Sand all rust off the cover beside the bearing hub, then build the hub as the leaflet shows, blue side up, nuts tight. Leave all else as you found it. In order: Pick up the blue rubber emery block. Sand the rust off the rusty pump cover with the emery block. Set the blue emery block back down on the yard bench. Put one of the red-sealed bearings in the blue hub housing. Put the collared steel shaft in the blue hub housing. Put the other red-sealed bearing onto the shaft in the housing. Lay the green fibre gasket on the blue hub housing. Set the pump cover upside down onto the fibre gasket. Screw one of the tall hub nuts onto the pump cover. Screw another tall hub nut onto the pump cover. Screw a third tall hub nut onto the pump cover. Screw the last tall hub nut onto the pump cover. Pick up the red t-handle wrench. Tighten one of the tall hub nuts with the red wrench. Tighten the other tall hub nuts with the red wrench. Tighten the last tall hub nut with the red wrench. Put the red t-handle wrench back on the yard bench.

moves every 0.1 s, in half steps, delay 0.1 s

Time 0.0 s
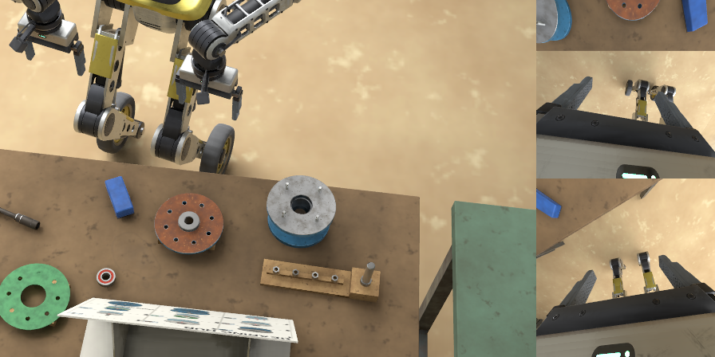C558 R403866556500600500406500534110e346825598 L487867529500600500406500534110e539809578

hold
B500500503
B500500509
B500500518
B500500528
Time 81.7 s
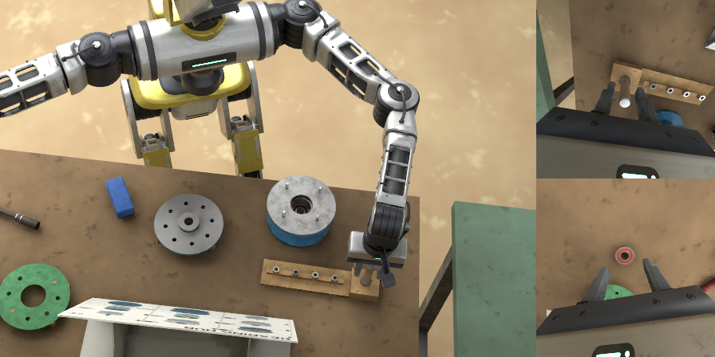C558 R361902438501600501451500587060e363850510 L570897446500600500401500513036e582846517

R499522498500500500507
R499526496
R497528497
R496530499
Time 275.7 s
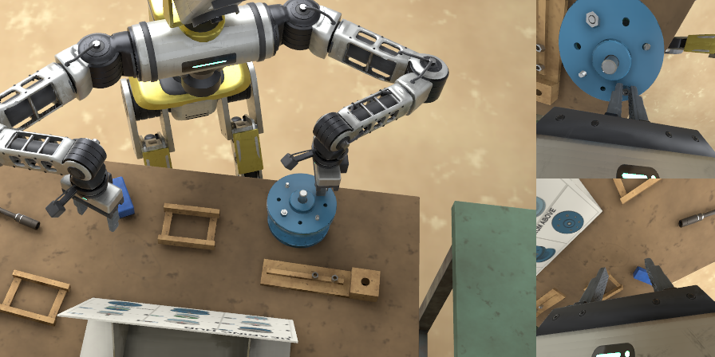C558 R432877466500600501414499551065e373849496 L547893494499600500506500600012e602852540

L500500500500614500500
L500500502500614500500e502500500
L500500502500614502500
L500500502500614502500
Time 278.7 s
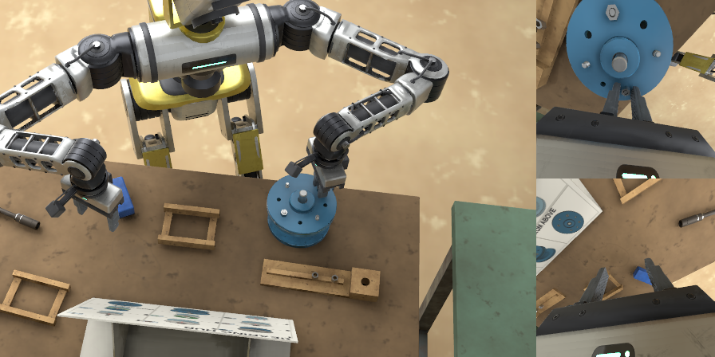C558 R432877466500600501414499551065e373849496 L547894494499600500462500593020e602852540

L500500500500386500500
L500502500502386500500e503492503
L500500500502386500500
L500500500500386500500
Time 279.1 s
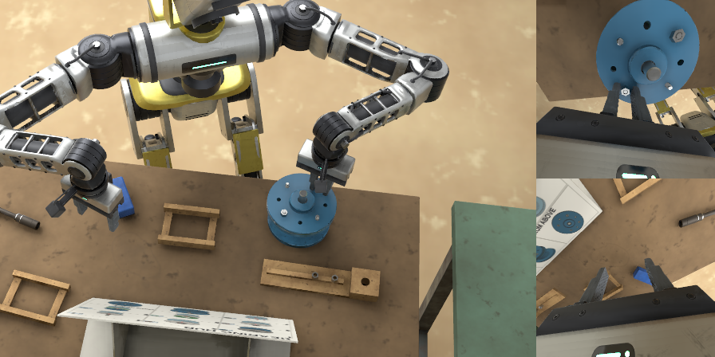C558 R432877466500600501414499551065e373850496 L547894495500600501403499524020e602851540

L500500500500386500500
L500500500502386500500
L500500500502386500500
L500500500500412498500
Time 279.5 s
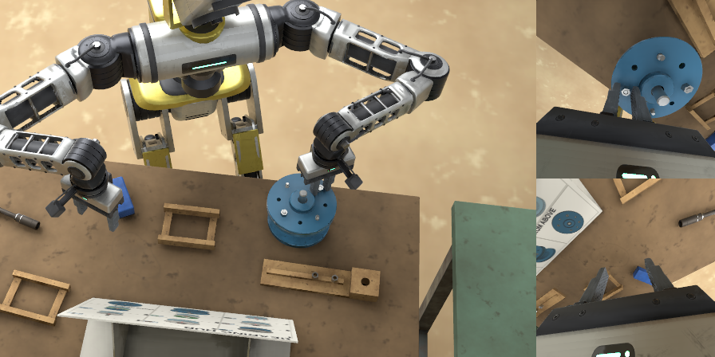C558 R432877466500600501414499551065e373850496 L547894495499600501417500444020e602851540

L500500500500456498500
hold
hold
L500500500500502500480
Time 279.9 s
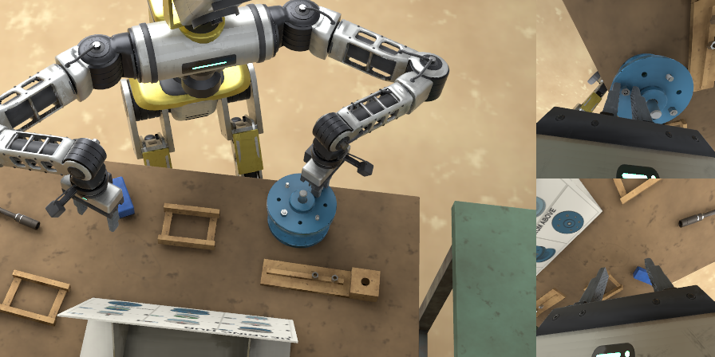C558 R432877466500600501414499551065e373850496 L547894495500600501438501422020e602851540

hold
hold
hold
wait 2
L500500500500546502500e501494502
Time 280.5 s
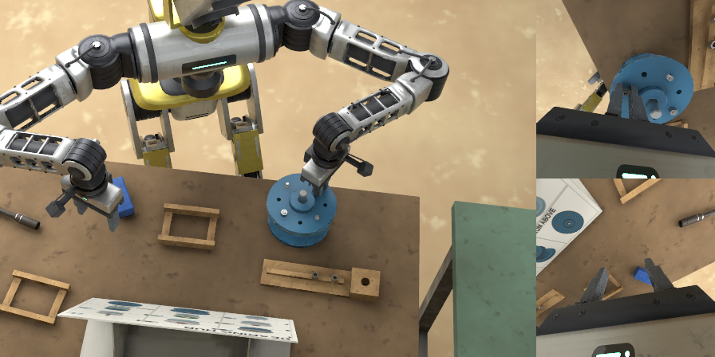C558 R432877466500600501414499551065e373850496 L547894495500600501437501422012e602851540

L500500500500592502500
L500500500498612501500
L500500500498614501500
L500500500498614501500
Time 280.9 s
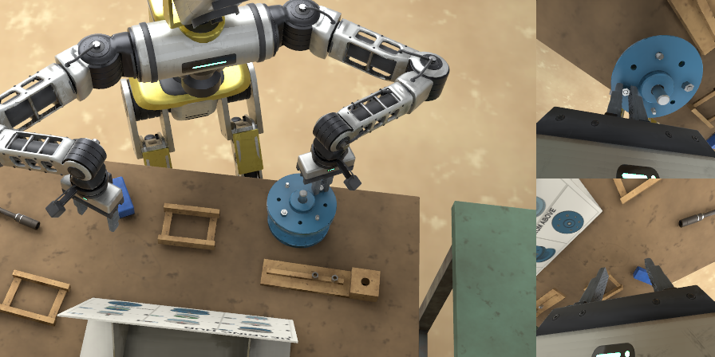C558 R432877466500600501414499551065e373849496 L547894495499600501401500485012e602851540

L500498500500614500500
L500498500500614500500e502496500
L500498500500614502500
L500500500500614502500
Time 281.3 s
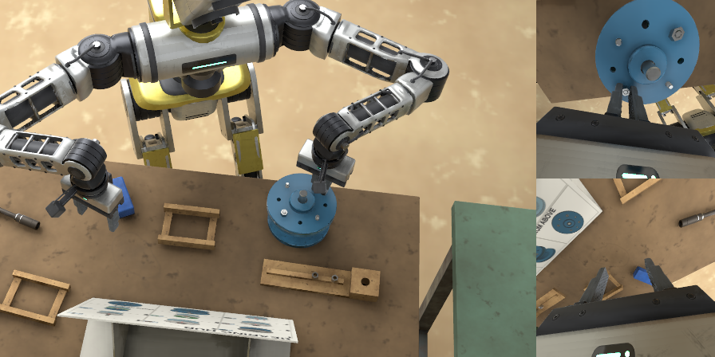C558 R432877466500600501414499551065e373849496 L547894494500600501417499555012e602852540

L500500500498614501500
L500500500498614501500
L498500500500614502500
L498500500500612500500e502498500
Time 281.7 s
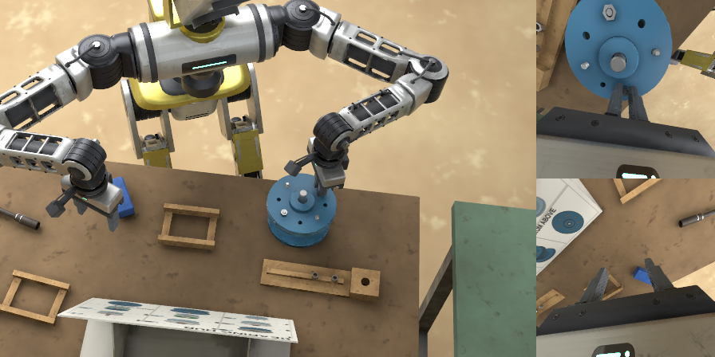C558 R432877466500600501414499551065e373850496 L547894494499600500486500599012e602853540

L498500500500614500500
L500500500500614502500
L500500500500614502500
L500500500498614501500
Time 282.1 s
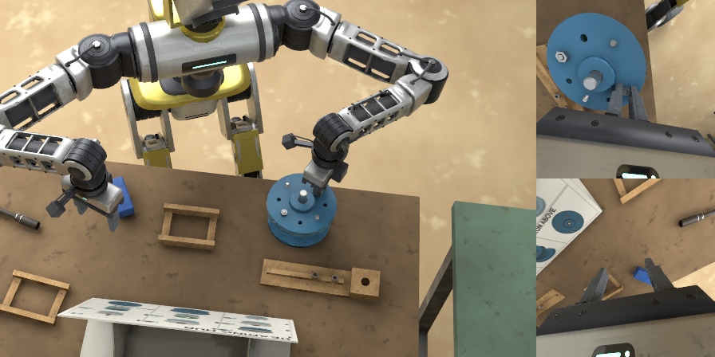C558 R432877466500600501414499551065e373849496 L547894494499600501571500570012e602853540

L500500500498614501500e501498502
L500500500500614502500
L500500500500606502500
L500500500500568502500
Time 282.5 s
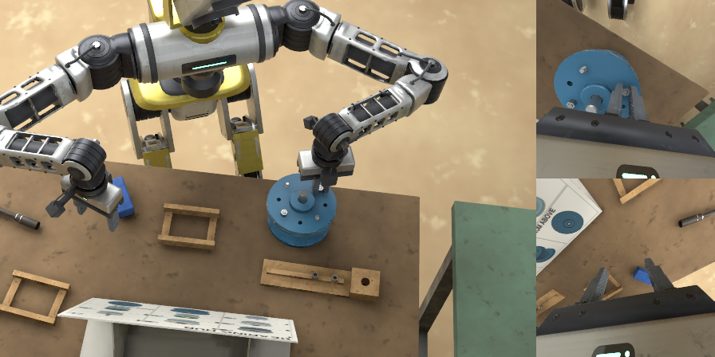C558 R432877466500600501414499551065e373850496 L547894495499600501600501496012e601854540

hold
hold
hold
L500500500500500500514
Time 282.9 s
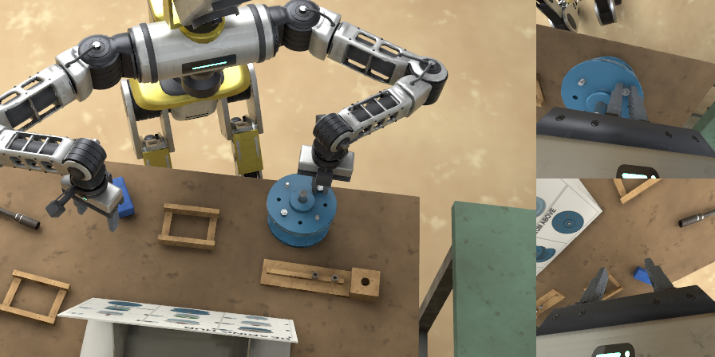C558 R432877466500600501414499551065e373850496 L547894495499600501599501485012e601854540

L500500500500500500508
hold
hold
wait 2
L500500500500476500500
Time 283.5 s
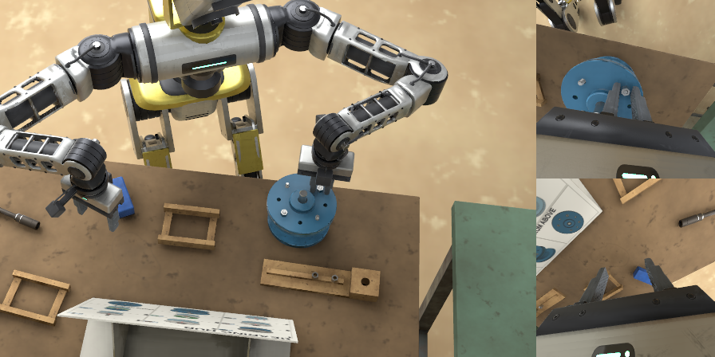C558 R432877466500600501414499551065e373850496 L547894495499600501599501485020e601854540

L500500500500430500500
L500500500500398500500
L500500502500388498500e503492503
L500500502500386498500
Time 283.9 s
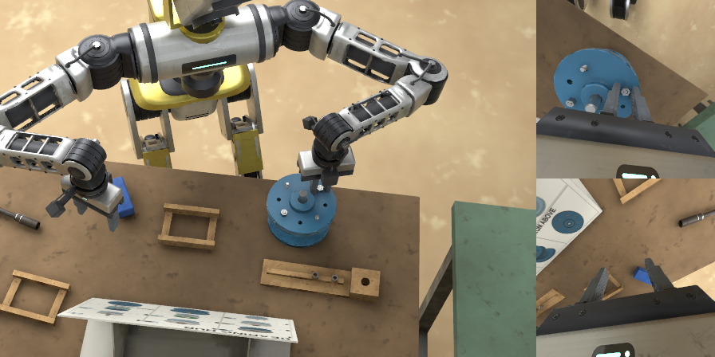C558 R432877466500600501414499551065e373850496 L547894495499600500596501528020e602854540

L498500500500386500500
L500500498502386500500
L500500500502386500500
L500498500502386499500
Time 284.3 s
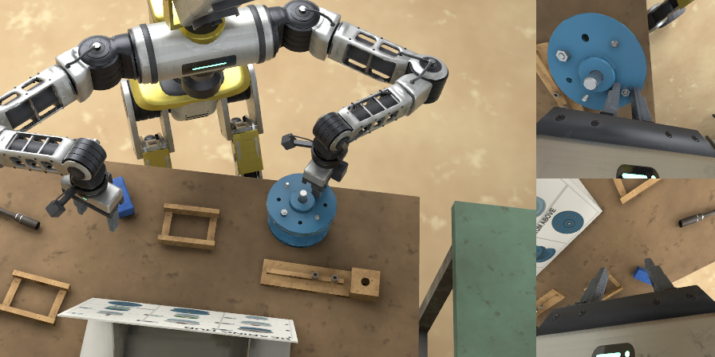C558 R432877466500600501414499551065e373850496 L547894494499600500534500594020e602853540

L500500500500386498500e503492503
L500500500500386500500
L502500500500386500500
L502500500502386500500
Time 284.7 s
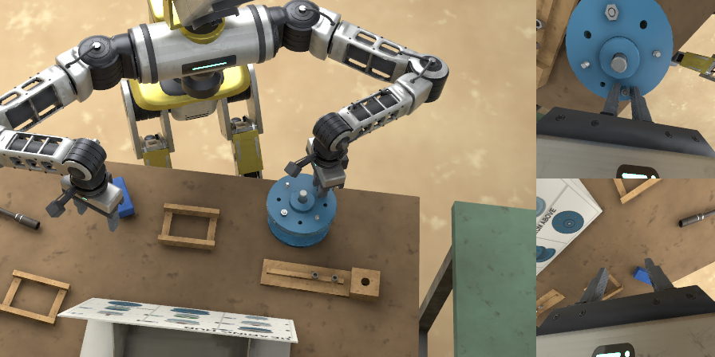C558 R432877466500600501414499551065e373850496 L547894494499600500462500593020e602852540

L500500500502386499500
L500500500502386499500e502492500
L500500500500386498500
L500500500500386500500
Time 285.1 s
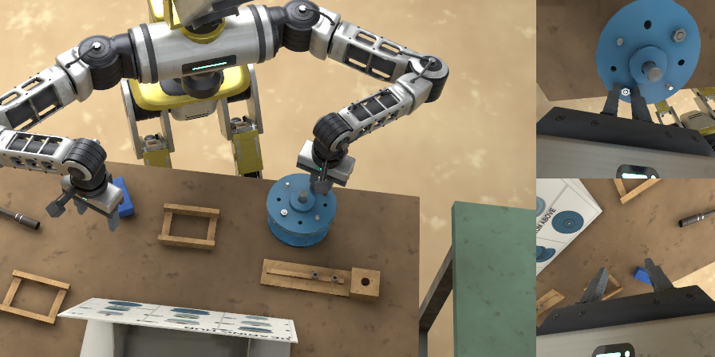C558 R432877466500600501414499551065e373850496 L547894495500600501406499534020e602852540

L500500500500388500500
L500500498500386500500
L498500500500386500500
L498500500500412500500e500492500
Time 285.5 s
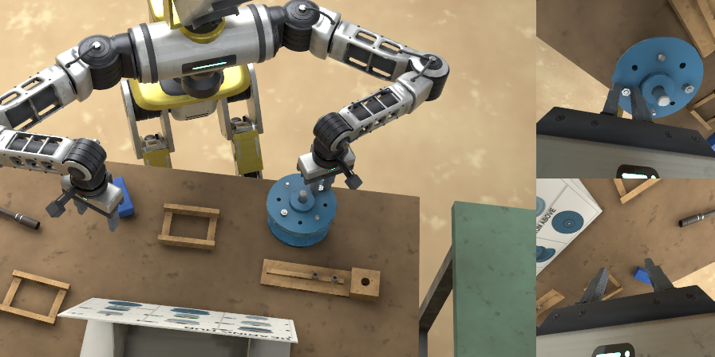C558 R432877466500600501414499551065e373850496 L548894495500600501412500453020e602851540

L500500500500456500500
hold
hold
L500500500502500500480
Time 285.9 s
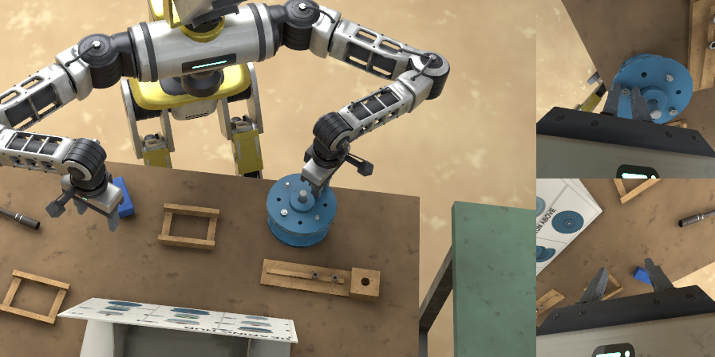C558 R432877466500600501414499551065e373849496 L547894495499600500438500422020e602850541

hold
hold
hold
hold
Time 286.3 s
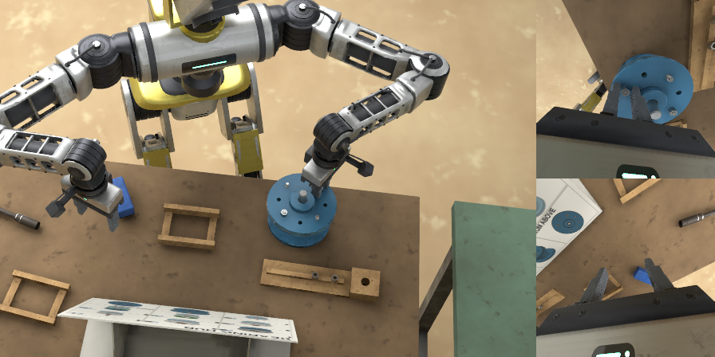C558 R432877466500600501414499551065e373849496 L547894495499600501438500422020e602850540

hold
hold
hold
L500500500498548500500
L500500500498594500500
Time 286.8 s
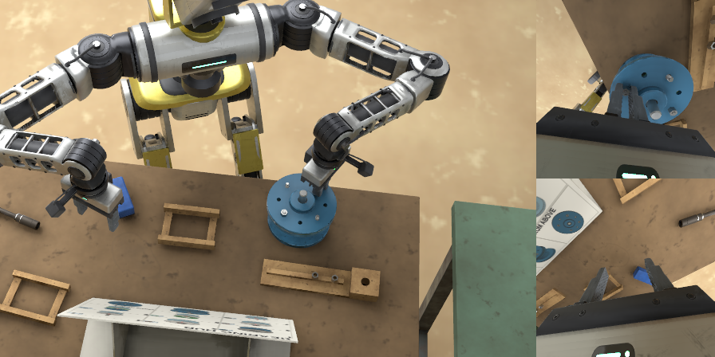C558 R432877466500600501414499551065e373849496 L547894495499600501435500424012e602850540

L500500500500612500500
L500500500500612502500
L500500500500614502500
L500500500500614502500e500498500
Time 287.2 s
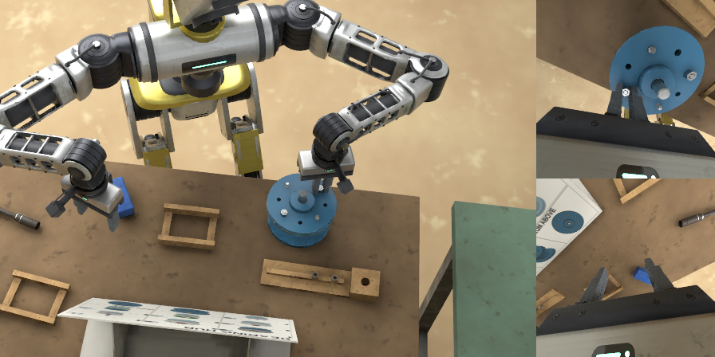C558 R432877466500600501414499551065e373849496 L547894495500600501400500495012e602852540

L500500500498614501500
L500500500498614501500
L500500500500614500500
L500500500500614500500
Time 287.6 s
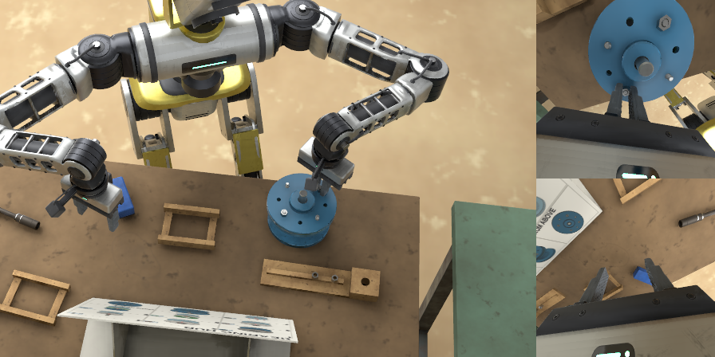C558 R432877466500600501414499551065e373849496 L547894494500600500438499578012e602852540

L500500500500614502500e500498500
L500500500500614502500
L500500500498614501500
L500500500498614501500
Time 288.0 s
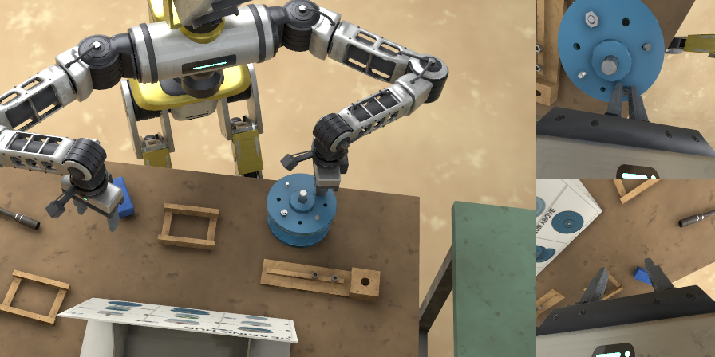C558 R432877466500600501414499551065e373850496 L547894494499600500517500599012e602853540

L500500500498614501500
L500500500500614500500e500496500
L500500500500614500500
L500500500498614501500
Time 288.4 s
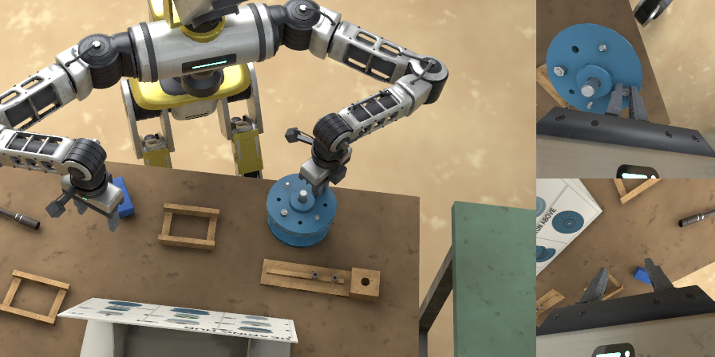C558 R432877466500600501414499551065e372848496 L547894495499600501584500553012e602853540

L500500500498614501500
L500500500500606502500
L500500500500566500500
L500500500500526500500
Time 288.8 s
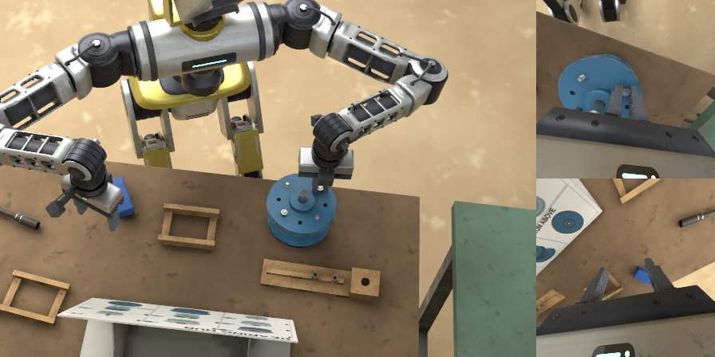C558 R432877466500600501414499551065e372849496 L547894495499600501599501490012e601854540

hold
hold
L500500500500500500514
L500500500500500500508
